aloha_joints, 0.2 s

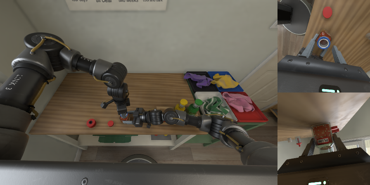R joints 39 24 -82 102 -16 -14 43, 411 89 48, 17 88 -44, -98 19 0, 58. L joints 94 13 -110 117 -71 -5 116, 413 100 125, 0 0 -100, 97 23 0, 59. Torso joints 790. Base. Camera 126 2 679, 62 1 -79, 2 -100 0
[1.637, 0.226, -1.925, 2.045, -1.240, -0.093, 2.021, 0.53, 0.684, 0.425, -1.435, 1.781, -0.287, -0.246, 0.757, 0.52, 0.790, 0.000, 0.000, 0.000]

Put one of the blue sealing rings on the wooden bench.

[1.610, 0.233, -1.938, 2.039, -1.227, -0.132, 1.998, 0.53, 0.684, 0.424, -1.435, 1.782, -0.287, -0.247, 0.758, 0.41, 0.790, 0.000, 0.000, 0.000]
